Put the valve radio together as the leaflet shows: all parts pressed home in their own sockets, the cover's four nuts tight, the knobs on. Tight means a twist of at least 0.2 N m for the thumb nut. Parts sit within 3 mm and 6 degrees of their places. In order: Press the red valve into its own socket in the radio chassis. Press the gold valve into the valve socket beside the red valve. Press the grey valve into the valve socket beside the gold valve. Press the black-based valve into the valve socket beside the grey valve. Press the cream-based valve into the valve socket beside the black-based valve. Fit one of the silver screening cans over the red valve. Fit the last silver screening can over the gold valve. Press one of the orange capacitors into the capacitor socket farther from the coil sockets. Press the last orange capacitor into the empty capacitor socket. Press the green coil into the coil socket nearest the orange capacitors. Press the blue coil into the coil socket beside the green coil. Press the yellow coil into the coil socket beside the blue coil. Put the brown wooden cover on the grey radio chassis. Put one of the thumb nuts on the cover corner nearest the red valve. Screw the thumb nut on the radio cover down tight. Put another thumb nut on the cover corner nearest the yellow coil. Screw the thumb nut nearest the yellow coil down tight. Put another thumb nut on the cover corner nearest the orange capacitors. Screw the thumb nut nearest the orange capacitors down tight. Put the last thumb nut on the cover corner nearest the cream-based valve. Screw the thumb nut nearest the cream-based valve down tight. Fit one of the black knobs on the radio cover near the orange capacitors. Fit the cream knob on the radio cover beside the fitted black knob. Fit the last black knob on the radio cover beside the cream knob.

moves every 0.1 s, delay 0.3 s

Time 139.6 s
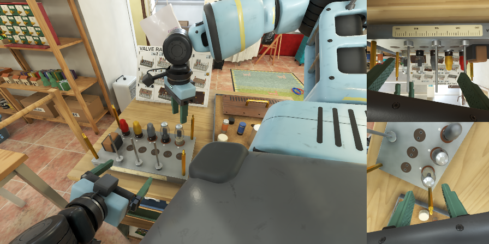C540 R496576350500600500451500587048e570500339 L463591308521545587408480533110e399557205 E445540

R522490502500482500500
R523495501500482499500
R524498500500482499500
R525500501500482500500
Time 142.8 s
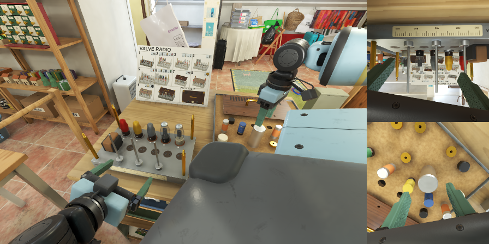C540 R570584352500600500425500434062e622520297 L463591308521545587408480533110e399557205 E445540

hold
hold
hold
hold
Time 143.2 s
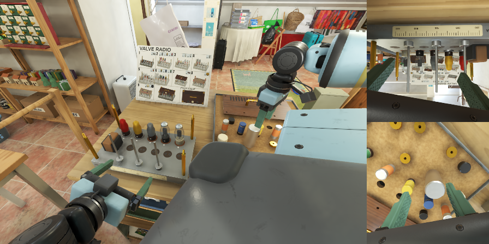C540 R570585352501600500425501434062e622520297 L463591308521545587408480533110e399557205 E445540

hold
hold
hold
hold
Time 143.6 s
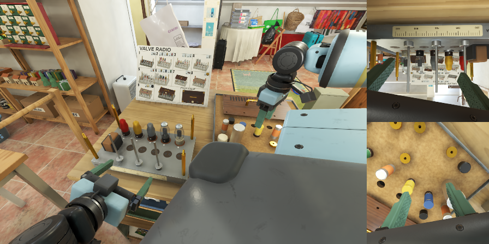C540 R570585352501600500425501434062e622520297 L463591308521545587408480533110e399557205 E445540

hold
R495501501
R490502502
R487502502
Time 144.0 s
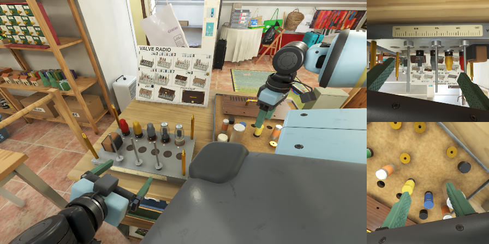C540 R570585352501600500425501434062e622520297 L463591308521545587408480533110e399557205 E445540

R486501501e497504511
R483501500
R482500500
R481500501
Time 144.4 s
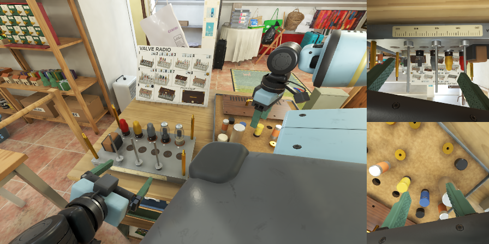C540 R565585353501600500425500434062e621520300 L463591308521545587408480533110e399557205 E445540

R481499501
R484500501
R487500501500499501500
R490500501
